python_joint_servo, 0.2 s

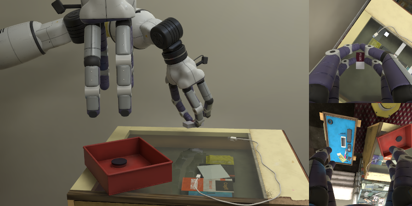R joints 0 120 23 103 -55 102 126, 486 -640 316, 0 0 -100, 22 97 0, 202, tips 30 -117 235, 29 116 235, -29 116 235, -29 -116 235. L joints 107 -9 -103 56 -89 81 -13, 879 -128 85, 38 8 -92, 21 -98 0, 0, tips 30 7 234, 29 -13 234, -29 -28 234, -29 27 233. Torso joints 529. Camera 359 -1483 505, 24 94 -25, 97 -26 -2
right.servo_j([-0.001, 2.089, 0.400, 1.800, -0.963, 1.785, 2.201])
right.gripper.move(0.202)
right.move_thumb(0.030, -0.117, 0.235)
right.move_index(0.029, 0.116, 0.235)
right.move_middle(-0.029, 0.116, 0.235)
right.move_ring(-0.029, -0.116, 0.235)
left.servo_j([1.876, -0.151, -1.806, 0.979, -1.560, 1.413, -0.229])
left.gripper.move(0.000)
left.move_thumb(0.030, 0.007, 0.234)
left.move_index(0.029, -0.013, 0.234)
left.move_middle(-0.029, -0.028, 0.234)
left.move_ring(-0.029, 0.027, 0.233)
torso.move(0.529)

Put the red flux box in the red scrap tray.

right.servo_j([0.001, 2.088, 0.399, 1.801, -0.963, 1.786, 2.201])
left.servo_j([1.888, -0.131, -1.786, 1.061, -1.563, 1.388, -0.275])
left.move_thumb(0.030, -0.003, 0.230)
left.move_index(0.029, 0.003, 0.228)
left.move_middle(-0.029, -0.014, 0.229)
left.move_ring(-0.029, 0.013, 0.229)
